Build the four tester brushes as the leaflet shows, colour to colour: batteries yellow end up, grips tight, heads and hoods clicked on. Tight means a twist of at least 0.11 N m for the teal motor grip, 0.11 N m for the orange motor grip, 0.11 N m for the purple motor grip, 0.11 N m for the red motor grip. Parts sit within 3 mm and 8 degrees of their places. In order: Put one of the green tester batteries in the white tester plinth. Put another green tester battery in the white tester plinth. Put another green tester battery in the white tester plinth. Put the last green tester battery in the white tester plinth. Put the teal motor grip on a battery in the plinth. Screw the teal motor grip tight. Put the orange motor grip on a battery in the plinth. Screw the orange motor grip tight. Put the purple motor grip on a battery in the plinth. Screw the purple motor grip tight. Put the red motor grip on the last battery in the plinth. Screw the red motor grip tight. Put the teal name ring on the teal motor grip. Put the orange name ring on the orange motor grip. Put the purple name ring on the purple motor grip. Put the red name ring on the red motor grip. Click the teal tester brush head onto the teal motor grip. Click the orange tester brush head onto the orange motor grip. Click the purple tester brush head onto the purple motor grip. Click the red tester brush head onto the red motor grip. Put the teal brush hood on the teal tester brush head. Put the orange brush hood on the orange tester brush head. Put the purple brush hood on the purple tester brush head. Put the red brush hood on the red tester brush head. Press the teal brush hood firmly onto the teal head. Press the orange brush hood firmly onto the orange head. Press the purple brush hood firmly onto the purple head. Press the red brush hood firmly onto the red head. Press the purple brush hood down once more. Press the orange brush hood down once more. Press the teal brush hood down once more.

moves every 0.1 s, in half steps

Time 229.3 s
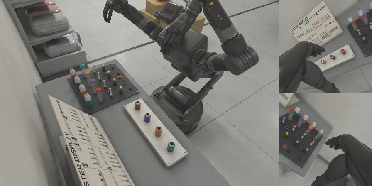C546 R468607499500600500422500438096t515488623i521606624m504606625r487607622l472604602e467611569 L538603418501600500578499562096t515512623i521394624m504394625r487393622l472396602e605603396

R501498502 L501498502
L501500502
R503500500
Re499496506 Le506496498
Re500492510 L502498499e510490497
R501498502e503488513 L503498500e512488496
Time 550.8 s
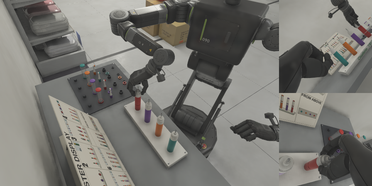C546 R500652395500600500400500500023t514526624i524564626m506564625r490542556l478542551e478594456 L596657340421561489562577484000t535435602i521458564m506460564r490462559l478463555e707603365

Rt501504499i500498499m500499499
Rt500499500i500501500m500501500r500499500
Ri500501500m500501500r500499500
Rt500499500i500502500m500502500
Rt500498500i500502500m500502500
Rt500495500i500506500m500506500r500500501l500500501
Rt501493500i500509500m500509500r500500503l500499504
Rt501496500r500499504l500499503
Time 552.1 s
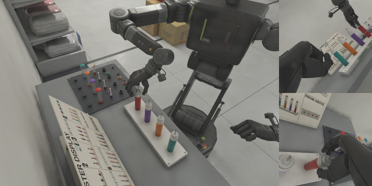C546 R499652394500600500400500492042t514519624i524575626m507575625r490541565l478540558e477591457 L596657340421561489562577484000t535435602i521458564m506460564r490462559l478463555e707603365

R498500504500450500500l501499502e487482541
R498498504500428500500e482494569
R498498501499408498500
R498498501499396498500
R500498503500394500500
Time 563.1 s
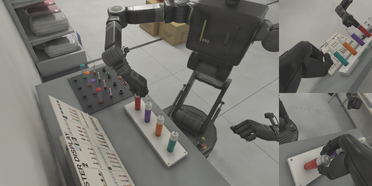C546 R502652393501600500595499467023t515527624i524564626m506565626r490540564l479540557e473595474 L596657340422561489562577484000t535435602i521458564m506460564r490462559l478463555e707603365

R498500501500516500500t501514496i498490497m499492497r500500497
R498500501501534502500i498489497m500492497r500500497l500500498
R498500501501556502500t501515496r500500497l500500498
R497500503500574500500t502516496m500492497r500500497l500501498e498482558
R497500503498582501500r500501497l500501498
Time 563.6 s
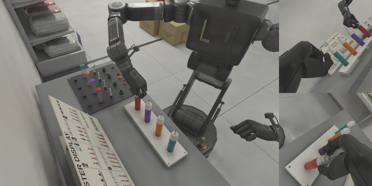C546 R501652393500600500571500430022t515527624i524564626m506565625r490540559l479540554e473593483 L596657340421561489562577484000t535435602i521458564m506460564r490462559l478463555e707603365

R497500503498584501500l500501498
R497500503499580498500i498489497r500501498l500501498
R497500503499576498500
R498500501500574500500
R500502503501574502500r500501499l500501499
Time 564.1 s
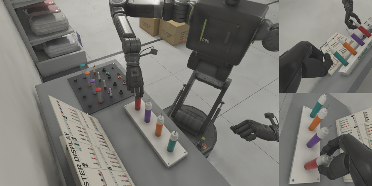C546 R500652393500600500509500400022t515527624i524564626m506564625r490541557l478542552e473590491 L596657340421561489562577484000t535435602i521458564m506460564r490462559l478463555e707603365

R500502503501576502500
R498500501500580500500
R497500503500584500500r499501499
R498500504500586500500
R498500501501586502500
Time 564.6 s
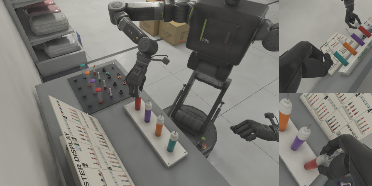C546 R499652394500600499440500420022t515527624i525564626m506564625r490542556l478542551e473594483 L596657340422561489562577484000t535435602i521458564m506460564r490462559l478463555e707603365

R498500501501588502500e506512412
R498500501500588500500e511510409
R500500503500586500500e516514412
R500500503503582500500t502511497i498491497m500495498r500501500e518504418
R500500503503568500500t502513497i498490497m500494498e517482429
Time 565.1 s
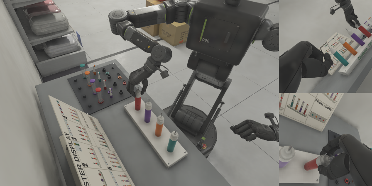C546 R499652395500600500401500484023t515526624i524564626m506564625r490543556l478542551e476597462 L596657340422561489562577484000t535435602i521458564m506460564r490462559l478463555e707603365

R500500503503548500500t502515496e512470449
R500500503500526500500t503514497e507480474
Rt503513497i498491497m500495498
Rt503512497
hold
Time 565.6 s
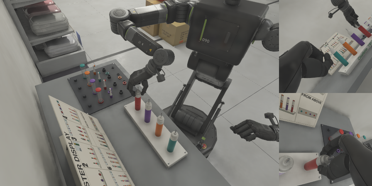C546 R500652395500600500400500500023t516526624i524564626m506564625r490543556l478542551e478593455 L596657340422561489562577484000t535435602i521458564m506460564r490462559l478463555e707603365

Rt501509498i499494498m500497499
Rt500503500i500498500m500499500
Rt500499500i500501500m500501500
Rt500499500i500501500m500501500
Rt500498500i500502500m500502500
Rt500497500i500502500m500502500
Rt500494500i499508500m500507500r500499502l500499501
Rt500493500i499509500m500509500r500498504l500499502
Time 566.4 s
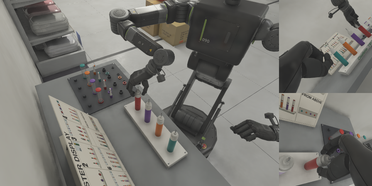C546 R500652395500600500400500500035t515521625i524571626m506570625r490542557l478542551e478593455 L596657340421561489562577485000t535435602i521458564m506460564r490462559l478463555e707603365

Rt500496500i499507499m500507500r500497505l501498505
R498498501t500499500m500503500r500499506l500499503
Rl501498505
Rr500500504
R498498501500498500500i500499500r500500502l501499503
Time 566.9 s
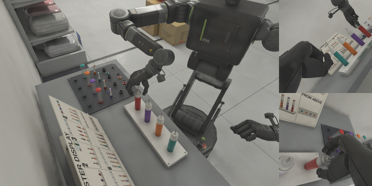C546 R500652395500600500400500500042t515518625i523576625m506575626r490540565l479539558e478593455 L596657340422561489562577484000t535435602i521458564m506460564r490462559l478463555e707603365

R498500501500488500500r500500502l500500502e498484507
R498500501500474500500r500500501e494470515
R498498501500460500500e490474529
R500498503500446500500e485486545
R498498501499424498500e481496575
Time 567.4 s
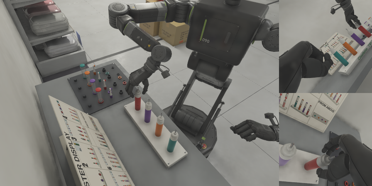C546 R500652394500600500406500465042t515518625i523575625m506575626r490540566l479539560e476588461 L596657340421561489562577485000t535435602i521458564m506460564r490462559l478463555e707603365

R497500503499404498500
R497498503500396500500
R500498503500394500500e494490600
R500498503499400498500e500488582
R498498501499408498500e501486564
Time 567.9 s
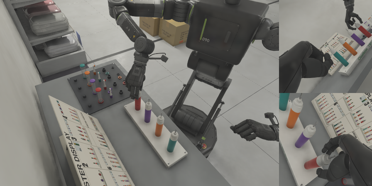C546 R500653394499600501470501405042t515518625i523575625m506575626r490540566l479539560e473586485 L596657340422561489562577484000t535435602i521458564m506460564r490462559l478463555e707603366

R498500501499418498500e502490540
R499496498497426497500e502486522
R497498500499432498500
R497498500499432498500
R499500498499432498500
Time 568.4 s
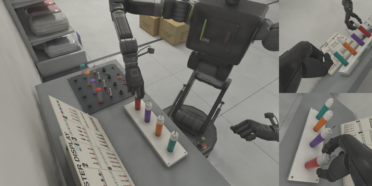C546 R500652393500600500534500406042t515518625i523575625m506575626r490540566l479539560e473584489 L596657340422561489562577484000t535435602i521458564m506460564r490462559l478463555e707603365

R500498497499430498500e498536481
R500500500500424500500e497554471
R500500503500410500500e499548452
R501498502500406500500
R502496499499420498500
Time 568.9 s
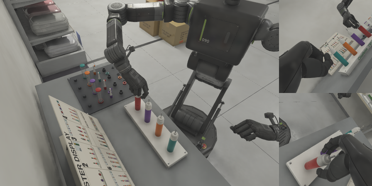C546 R501652393500600500589500454042t515518625i523575625m506575626r490540566l479539560e473593479 L596657340422561489562577484000t535435602i521458564m506460564r490462559l478463555e707603365

R500500500499444498500
R500498500500472500500
hold
hold
Rt500505500i500496500m500495500
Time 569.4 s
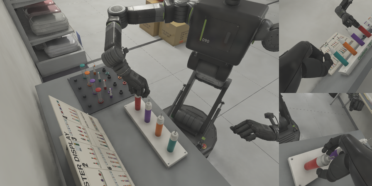C546 R502652393501600500596499471041t515518625i523575625m506575626r490540566l479539560e474595473 L596657340422561489562577484000t535435602i521458564m506460564r490462559l478463555e707603365

R498500501
Rt500505500i500496500m500494500
Rt500505500i500496500m500494500
Rt500505500i500496500m500494500
Rt500505500i500496500m500494500
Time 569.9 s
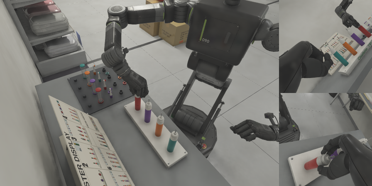C546 R502652393501600500596500471026t515526625i523567625m506566626r490540566l479539560e474595473 L596657340422561489562577484000t535435602i521458564m506460564r490462559l478463555e707603365

Rt500500499i500496500m500499499
Ri500495500m500500499
Rt500507498i500499499m500496498
Rt501514497i499497499m500492498r500500497l501500497
Rt501515497i499496499
Rt501513497i499495499r500500497
R500498503500506500500r500500497l501500497
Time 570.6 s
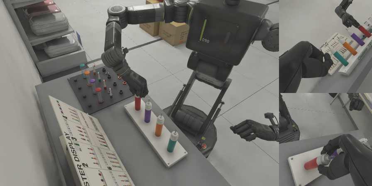C546 R501652393501600500596500471023t515528624i523566625m507565626r490540563l479539557e474595473 L596657340422561489562577484000t535435602i521458564m506460564r490462559l478463555e707603365

R500498503500522500500
R500498503500542500500m499492497r500500497l500500498
R500498503500562500500r500501497l500500498e496484552
R500498503498576501500
R500498503498582501500t502515496i499494498m500492497r500501497l500501498
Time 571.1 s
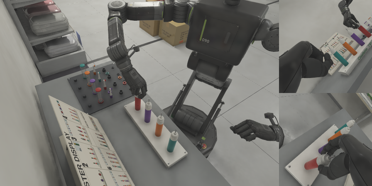C546 R501652393500600500570500429023t515528624i523566625m506565626r490541558l479539553e473593483 L596657340421561489562577484000t535435602i521458564m506460564r490462559l478463555e707603365

R500498503500582500500t502516496i499493498m500491497
R498498501500578500500t502517496i499492498r500501498
R498498501500574500500l500501499
R500498503500574500500t502517495m500490496r500501499
R501498502500574500500r499501499l500501499
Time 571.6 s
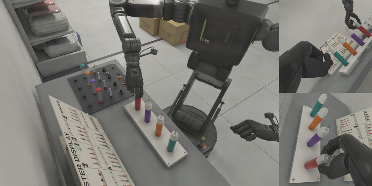C546 R500652393500600500508500400022t515529624i523566625m506565626r490542556l478541551e473590491 L596657340421561489562577484000t535435602i521458564m506460564r490462559l478463555e707603365

R500498500500578500500
R500498500500582500500
R500498500498584501500
R500498500498584501500
R500498500500586500500
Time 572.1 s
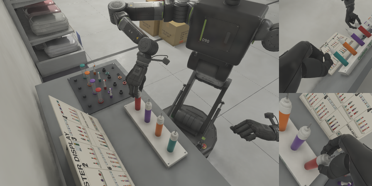C546 R500652394500600499439499420022t515528624i523566625m506565626r490543556l478541551e473593483 L596657340422561489562577484000t535435602i521458564m506460564r490462559l478463555e707603365

R499498498503582500500e504508417
R497498500503570500500e508504424
R498498501501554502500e509504441
R498498501501532502500t506517495
hold
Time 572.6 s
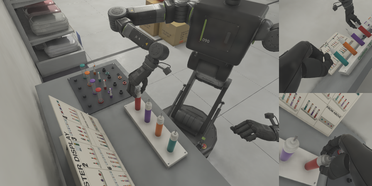C546 R500652394500600499410499457022t511528624i524564625m507565626r490543556l478541551e475595468 L596657340422561489562577485000t535435602i521458564m506460564r490462559l478463555e707603365

Rt509517495
hold
R497498503500502500500
R498498501500508500500
R498498501500514500500
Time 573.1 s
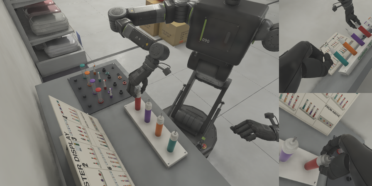C546 R500652394500600500408500460022t512528624i524565625m507565625r490543556l478541551e475595467 L596657340421561489562577484000t535435602i521458564m506460564r490462559l478463555e707603365

R498498501500522500500t509518495
R497498503500530500500
R498498501500528500500
R498498501500522500500
R498498501500514500500t511518495
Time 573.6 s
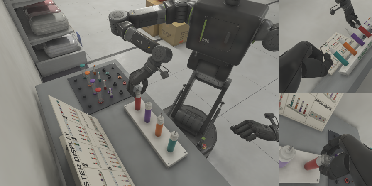C546 R500652395499600500402499479022t512528624i524565625m507564625r490543556l478541551e476597462 L596657340421561489562577484000t535435602i521458564m506460564r490462559l478463555e707603365

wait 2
Rt510516496m499493498
Rt504507499i499497499m500497499
Rt499500500i500501500m500501500
Rt500499500i500501500m500502500
Rt501499500i500502500m500502500
Rt501498500i500502500m500502500
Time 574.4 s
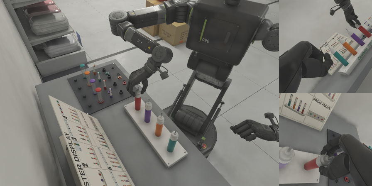C546 R499652395499600500402499481026t511525624i524567625m506566625r490543556l478541551e476597461 L596657340422561489562577484000t535435602i521458564m506460564r490462559l478463555e707603365

Rt501496500i500504500m500505500
Rt502490500i500510500m500511500r500497503l500499501
Rt503492500r500498506l500498505
Rr500499505l500499504
Rt501499500r500500503l501499506
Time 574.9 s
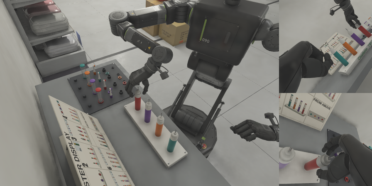C546 R500652395499600500402499481046t514516624i524577625m506577625r490540561l478540555e476597461 L596657340421561489562577485000t535435602i521458564m506460564r490462559l478463555e707603365

Rr500500502
Rr500500502l501499504
Rr500500502
Rr500500502l500500501
Rr500500502
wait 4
R498502501
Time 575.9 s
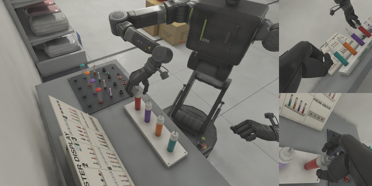C546 R500652395499600500402499481046t515516624i524577625m506577625r490540565l478539560e476597461 L596657340421561489562577484000t535435602i521458564m506460564r490462559l478463555e707603365

hold
hold
hold
R498488501
R501474502t500501500m500499500
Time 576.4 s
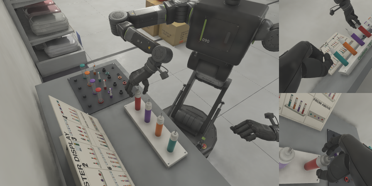C546 R499651395500600500402500481046t515516624i524577625m506577625r490540565l478539560e476597461 L596657340422561489562577485000t535435602i521458564m506460564r490462559l478463555e707603365

R500458503i500499500e497464500
R497448503t500502500i500498500e497444500
R494434502t501505499m500498499e498428501
R492430509t500502500i500498500m500498500e499426511
R478442533500496500500t500504500i500498500m500497500e492444548
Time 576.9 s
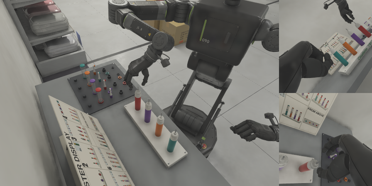C546 R498636396499600500402499480040t515520624i524575625m506575625r490540565l478539560e476583462 L596657340421561489562577485000t535435602i521458564m506460564r490462559l478463555e707603365

R461464560500490500500t500500501m500499500
R446496583500488500500
R438516592500488500500t500501500
R437524597500486500500t500500499
R439524599498486501500t500501499
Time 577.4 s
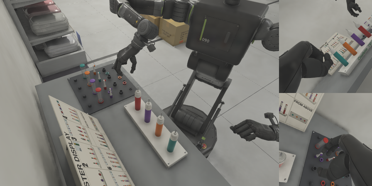C546 R484637418499600499405499469038t515521624i524574625m506574625r490540565l478539560e474584493 L596657340421561489562577484000t535435602i521458564m506460564r490462559l478463555e707603365

R440524598500486503500i500499500m500499500
R442524596500488503500i500498500
R443526595500488503500t500503500
R443528595498486501500t500501500m500499500
R441526592498486501500t500503500i500498500m500498500e582516614
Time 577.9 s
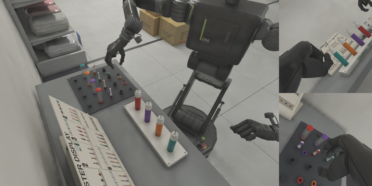C546 R468644443498600498409497458035t515523624i524572625m506572625r490540565l478539560e488589530 L596657341421561489562577484000t535435602i521458564m506460564r490462559l478463555e707603365

R438522589500488503500t500500501i500499500e581516596
R435522591501488502500t500502500i500499500e580514579
R436524589498486501500t500508498i500496499m500497499r500500498l501501498e574506566
R442540584498486501500t500499500i500499500m500499500r500500501l501500500e562502548
R450556574500488503500t500497501e542496530
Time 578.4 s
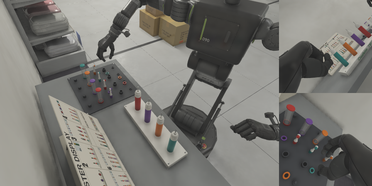C546 R452653466496600497415496447029t515526624i524569625m506570625r490540565l479539559e507592550 L596657341421561489562577484000t535435602i521458564m506460564r490462559l478463555e707603365

R468578549i500502501m500501501l500500501e513498510
R482586520500498500500e491504495
R494584502e479508486
R502578499
R503558497
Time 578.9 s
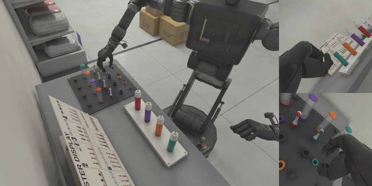C546 R449674470497600497416496445033t515523625i524571626m506571625r490540566l479539560e506593549 L596657341422561489562577484000t535435602i521458564m506460564r490462559l478463555e707603365

R503548497
R500536497e481498487
R499524496e484494487
R499512498
hold
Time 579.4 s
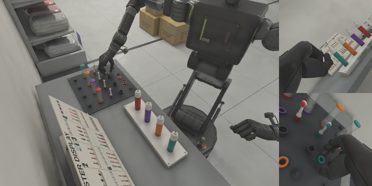C546 R449681470496600497416495446033t515523625i524571626m506571625r490540566l479539560e502593545 L596657341422561489562577484000t535435602i521458564m506460564r490462559l478463555e707603365

hold
hold
hold
R499498496
R499498493
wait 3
R499502498
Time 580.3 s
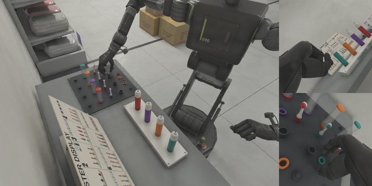C546 R449681470496600497416495446033t515523625i524571626m506571625r490540566l479539560e501593545 L596657341422561489562577484000t535435602i521458564m506460564r490462559l478463555e707603365

R499504498
R499506496e489492493
R501506494e488490492
R499504496e491494492
R500504497e493496495
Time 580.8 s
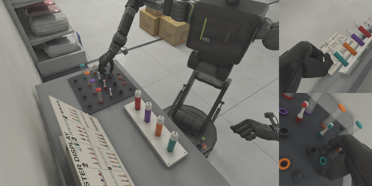C546 R450682469496600497416495445033t514523625i524571626m506571625r490540566l479539560e499592543 L596657341421561489562577484000t535435602i521458564m506460564r490462559l478463555e707603366

Le498494494
R499504498t501501500
Rt502501500
hold
Rt503501500
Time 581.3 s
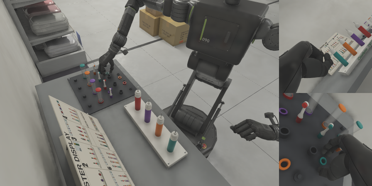C546 R450682469497600497416496445033t514523624i524571626m506571625r490540566l479539560e499592543 L596657341421561489562577484000t535435602i521458564m506460564r490462559l478463555e706603365

R497504500502500499500
R497502500503500495500t502504500i500496500m500497500
R497502500t501506500i500494500m500495500
Ri500494500m500495500
Rt500506500i500494500m500495500
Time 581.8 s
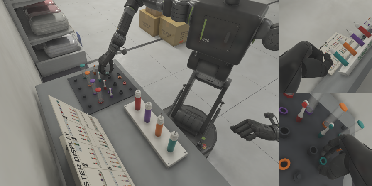C546 R450682469499600499416499445024t515526625i524564626m506565625r490540566l479539560e498591543 L596657341421561489562577484000t535435602i521458564m506460564r490462559l478463555e706603365

Rt500505500i500494500m500495500
Rt500506500i500494500m500495500
Rt500506500i500493500m500495500
Rt500502500i500493500m500495500
R497502500t500506498i499498499m500498499
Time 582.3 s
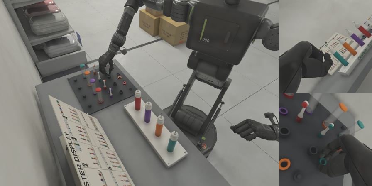C546 R450682469499600499416499445014t515529625i524556627m506560626r490540566l479539560e498591543 L596657341422561489562577484000t535435602i521458564m506460564r490462559l478463555e706603365

Rt501510497i499497498m500497498r500500498l500500498
Rt501511497i499498498r500500497
Rl501500497
Ri499496499r500500497
Rr500500497l501500498
Rr500500497l500500498
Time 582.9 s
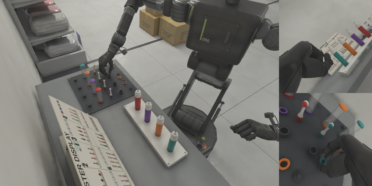C546 R449682469499600499416499445013t515531625i524558626m506560625r490540562l479539556e498591543 L596657341421561489562577484000t535435602i521458564m506460564r490462559l478463555e706603365

hold
R499498498r500501497l500501498
R499494498
R499488498
R499486498i499496498m500496498r500501499l500501499
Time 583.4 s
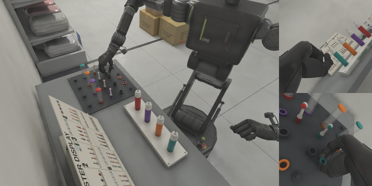C546 R449680469499600499416498445013t515531625i524558626m506560625r490541558l479541553e499591543 L596657341422561489562577484000t535435602i521458564m506460564r490462559l478463555e707602365

R499484498
R499484498
R500484497
R500484497
R500486497
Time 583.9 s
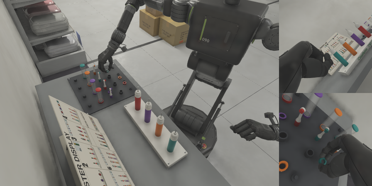C546 R449677469499600499416498445013t515531625i524557625m506560625r490542558l478541553e500590544 L596657341422561489562577484000t535435602i521458564m506460564r490462559l478463555e707602365

R499488498
hold
hold
hold
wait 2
R502490499
